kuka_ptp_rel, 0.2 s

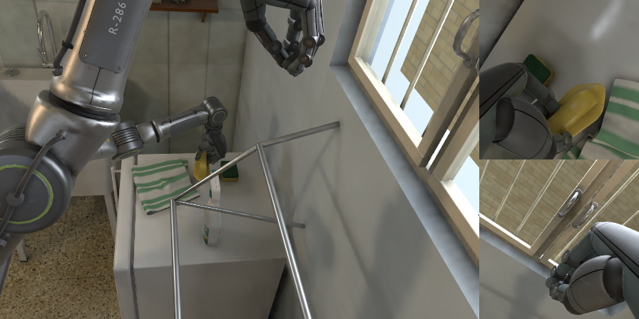R joints 139 13 20 10 -103 20, 669 4 920, 28 0 -96, 96 0 28, 0, tips 18 54 146, 27 61 150, 5 59 148, -15 61 145, -33 63 130. L joints 47 47 41 32 -94 -35, 652 685 98, -55 21 -81, -80 14 58, 5, tips 18 -42 147, 25 -66 149, 5 -64 147, -15 -68 144, -32 -69 129. Torso joints 807. Camera 503 -491 1190, 18 72 -67, 98 -15 11

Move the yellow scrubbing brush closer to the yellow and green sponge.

R: GRIP(0.5)
L: PTP_REL {A1 0.38, A2 -0.41, A3 -1.25, A4 -0.42, A5 0.88, A6 -0.31}
L: GRIP(0.3)
